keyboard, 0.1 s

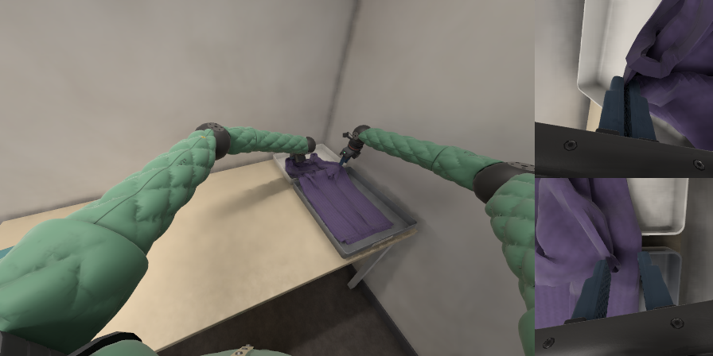R 436 611 833, -9 97 24, 84 -6 54, 29. L 148 625 907, -23 75 62, 27 66 -70, 3. Base. Camera 716, 0 66 75, 100 0 0

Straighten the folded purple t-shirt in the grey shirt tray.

R> a3 r11 w2 i1 q3 l1 z3 L> x2
